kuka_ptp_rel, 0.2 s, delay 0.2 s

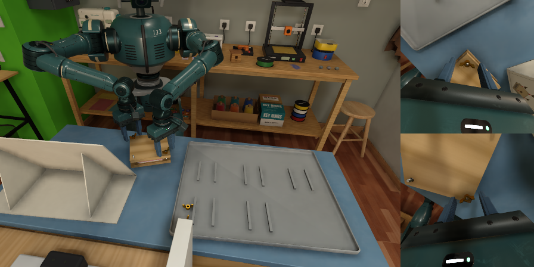R joints 97 29 -110 104 -89 72 41, 432 -92 56, 1 0 -100, 54 -84 1, 52. L joints 94 6 -112 62 -76 74 86, 551 28 58, 0 1 -100, 55 -84 -1, 52. Torso joints 374. Base. Camera 1225 -16 620, -78 21 -59, 24 97 3

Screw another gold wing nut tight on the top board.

R: PTP_REL {A1 -0.35, A2 0.04, A3 0.27, A4 -0.01, A5 -0.35, A6 0.27, A7 -23.17}
L: PTP_REL {A1 0.44, A2 -0.48, A3 -1.14, A4 -0.71, A5 1.58, A6 -0.26, A7 22.56}
